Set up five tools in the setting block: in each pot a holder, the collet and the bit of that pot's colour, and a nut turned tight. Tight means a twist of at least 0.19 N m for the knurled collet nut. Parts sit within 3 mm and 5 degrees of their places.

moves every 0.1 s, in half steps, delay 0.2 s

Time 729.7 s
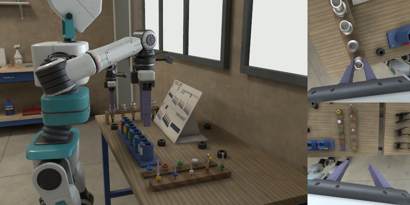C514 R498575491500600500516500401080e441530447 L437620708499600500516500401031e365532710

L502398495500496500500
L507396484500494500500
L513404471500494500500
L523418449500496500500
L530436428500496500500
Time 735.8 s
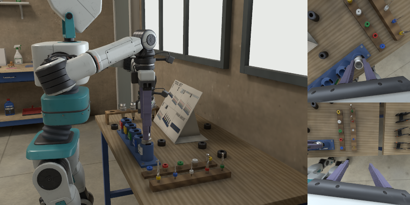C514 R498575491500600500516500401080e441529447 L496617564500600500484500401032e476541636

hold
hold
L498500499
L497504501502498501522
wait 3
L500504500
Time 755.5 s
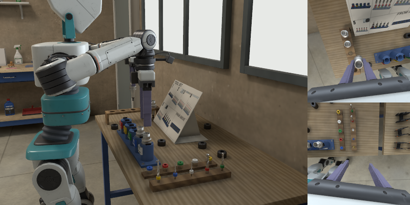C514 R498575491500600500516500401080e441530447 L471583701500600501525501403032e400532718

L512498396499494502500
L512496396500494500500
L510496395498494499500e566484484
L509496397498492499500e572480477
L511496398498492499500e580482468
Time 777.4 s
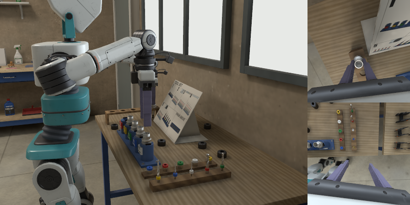C514 R498575491500600500516500401080e441530447 L501618730500600500516500401032e429537711

L494394484500492500500e483462503
L488400473500492500500
L479412455500492500500
L472426437498492499500
L463444422498492499500
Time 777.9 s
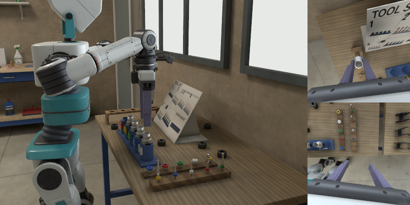C514 R498575491500600500516500401080e441530447 L499592727500600501522501402032e426527713

L460460414498492499500
L458476409499492502500
L457486406499492502500
L455496405497492501500
L455500405497490501500e483496503
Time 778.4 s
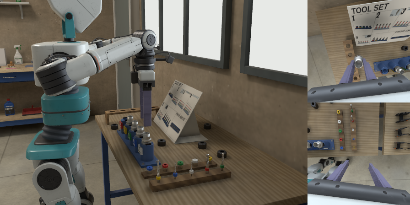C514 R498575491500600500516500401080e441530447 L489578706501600501530501405032e416525715

L455506405497490501500
L456508403497492501500
L456512403497492501500
L455516405497492501500
L457522406497492501500
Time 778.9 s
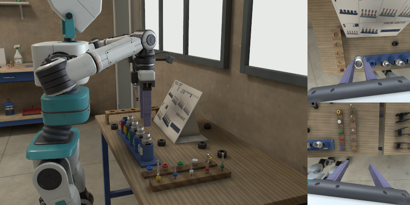C514 R498575491500600500516500401080e441530447 L477579680501600501538501407032e412525716

L459528411497492501500
L467536428497494501500e528494491
L476542447499494502500
L487538470
L496528489
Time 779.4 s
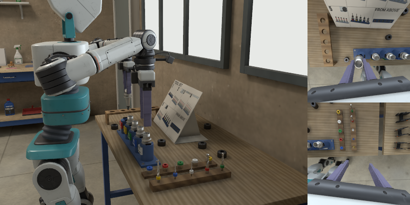C514 R498575491500600500516500401080e441530447 L466586657501600501544500410032e418525715

L498512499497500501500
hold
hold
L501498498
hold
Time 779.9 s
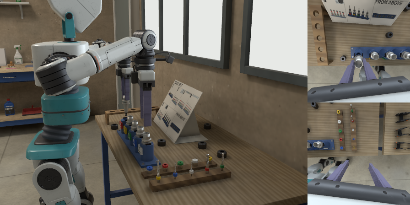C514 R498575491500600500516500401080e441530447 L464593654500600500546500411032e420526714

hold
hold
L499530502
L497564501
L497576503
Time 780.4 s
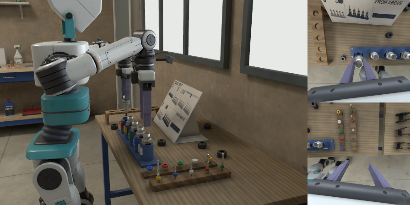C514 R498575491500600500516500401080e441530447 L464594653500600500546500411032e420526714

L499572502
L500554500
L498536499e505506498
L500520500
L500510500
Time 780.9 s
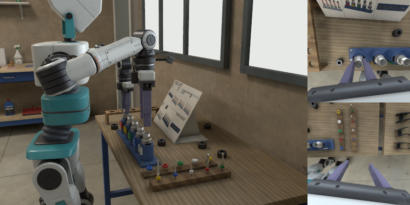C514 R498575491500600500516500401080e441530447 L464613654500600500546500411032e421533714

L498504499
L498504499500502500500
L498504499500516500500
L498504499500530500500
L498504499500536500500
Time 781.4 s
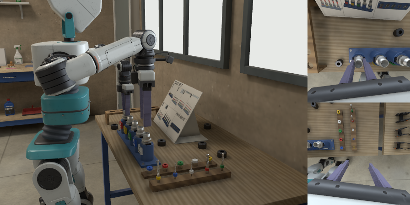C514 R498575491500600500516500401080e441530447 L464615654501600500544500410032e422533714

L500502500499536502500
L503498499500536500500
L500496500502536501500
L500496500502538501500
L500498500498492499500
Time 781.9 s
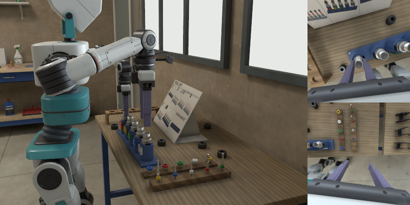C514 R498575491500600500516500401080e441530447 L464616654500600500513499401031e421534714

hold
hold
hold
hold
L500498500502498501500
L500504500502498501523
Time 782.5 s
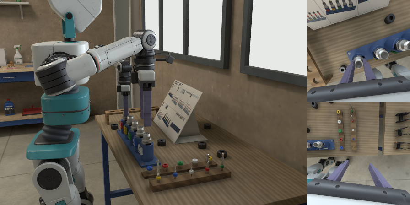C514 R498575491500600500516500401080e441530447 L464616654500600499513499401031e421534714

hold
hold
hold
hold
hold
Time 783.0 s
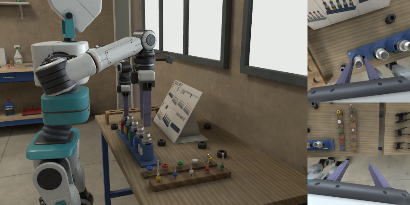C514 R498575491500600500516500401080e441530447 L464616654500600500513500401053e422534714

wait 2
R497496516500534500466 L499472502
R494494532500566500500 L500442509
R491494540500568500500 L501428531
R492494538500558500500 L502424554
R494496524500534500500 L503426567
